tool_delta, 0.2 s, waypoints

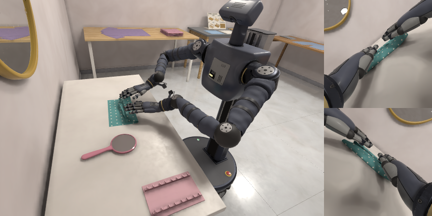R -120 585 878, -33 90 -29, -74 -44 -51, 30, tips 55 104 74, 27 143 97, 4 153 102, -17 145 97, -40 123 85. L -68 584 750, -43 90 8, 90 43 1, 29, tips 56 -104 74, 27 -144 97, 4 -153 102, -17 -145 97, -40 -123 85. Base. Camera 1382, 4 57 82, 100 -8 0

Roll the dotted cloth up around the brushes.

R502495519496500499499t500500500i500500500m500500501r500500500 L501506520504502504501t500500500i500500500m500500500r500500500l500500500 B500500500
